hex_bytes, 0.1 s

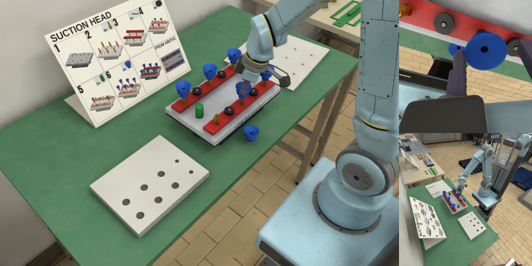R 122 609 730, -21 98 5, 23 0 97, 57. Base. Camera 769, 0 73 68, 100 0 0

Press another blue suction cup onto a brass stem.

8147FF7A8800800800366800800800
